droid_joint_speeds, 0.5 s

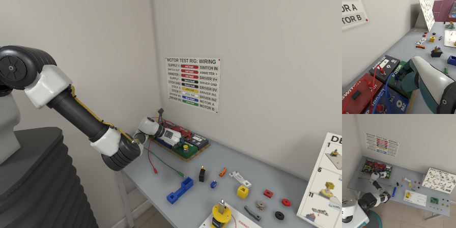R joints -7 32 79 -21 -77 157, 322 -617 59, 48 -45 -76, -69 -73 0, 2, tips 15 33 125, 16 57 127, 6 43 74, -10 40 66, -21 39 60. Torso joints 452. Base. Camera -463 -476 580, 91 -11 -41, -15 -99 -7

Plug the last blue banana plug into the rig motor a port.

[0.00, -0.02, -0.02, -0.02, 0.02, 0.01, 1.00, 0.007, 0.060, -0.027, 0.011, -0.049, -0.029, 0.000, 0.000, -0.012, 0.000, 0.000, -0.010, 0.002, 0.002, -0.007, 0.000, 0.000, 0.000, 0.000]
